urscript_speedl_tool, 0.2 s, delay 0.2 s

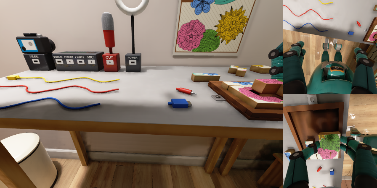R 275 75 189, 0 100 0, -7 0 -100, 46, tips 0 -31 145, 12 32 146, -12 32 146. L -68 -111 181, 0 100 0, 100 0 7, 126, tips 0 75 145, 12 -74 147, -12 -74 147. Base. Camera 908, 0 45 89, 100 0 0

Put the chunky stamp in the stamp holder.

speedl(in_tool([0.005, 0.002, 0.018, -0.02, 0.02, -0.02]), a=5) # right
rq_move(191) # right
set_thumb([0.000, 0.000, 0.000]) # right
set_index([0.000, 0.000, 0.000]) # right
set_middle([0.000, 0.000, 0.000]) # right
speedl(in_tool([0.000, 0.000, 0.000, 0.00, 0.00, 0.00]), a=5) # left
rq_move(0) # left
set_thumb([0.000, 0.000, 0.000]) # left
set_index([0.000, 0.000, 0.000]) # left
set_middle([0.000, 0.000, 0.000]) # left
set_base([0.000, 0.000, 0.00])
